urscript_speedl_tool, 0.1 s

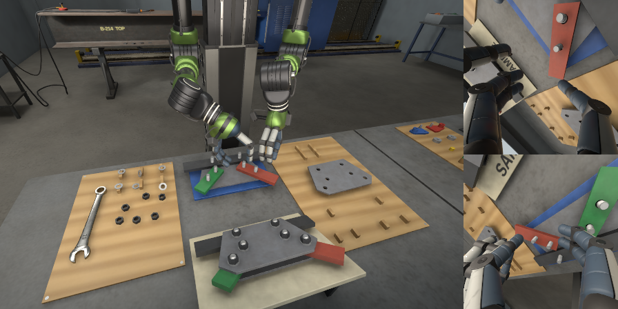R 33 428 501, 38 92 -11, -88 39 27, 55, tips 0 -37 146, 12 35 146, -12 35 146. L 135 426 516, -10 87 -47, 50 46 73, 55, tips 0 37 146, 12 -35 147, -12 -35 147. Base. Camera 537, 2 63 77, 100 -4 0

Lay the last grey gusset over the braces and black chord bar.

speedl(in_tool([-0.037, -0.198, 0.096, 0.30, -0.12, -0.22]), a=5) # right
rq_move(143) # right
set_thumb([0.000, 0.000, 0.000]) # right
set_index([0.000, 0.000, 0.000]) # right
set_middle([0.000, 0.000, 0.000]) # right
speedl(in_tool([-0.176, 0.062, -0.026, 0.10, -0.09, -1.36]), a=5) # left
rq_move(144) # left
set_thumb([0.000, 0.000, 0.000]) # left
set_index([0.000, 0.000, 0.000]) # left
set_middle([0.000, 0.000, 0.000]) # left
set_base([0.000, 0.000, 0.00])
